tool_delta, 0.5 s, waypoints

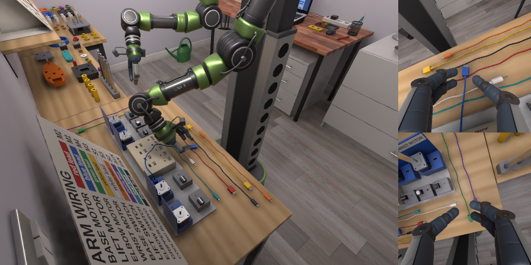R -275 548 901, -11 98 -14, -39 8 92, 20, tips 0 -19 146, 12 18 147, -12 18 147. L -37 644 615, 57 74 34, 20 28 -94, 26, tips 0 23 146, 12 -21 146, -12 -21 146. Base. Camera 1502, 1 70 72, 100 -2 0

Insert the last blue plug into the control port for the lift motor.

R500500500500500500501t500500500i500500500m500500500 L502499490500500500501t500500499i500499500m500500500 B500500500
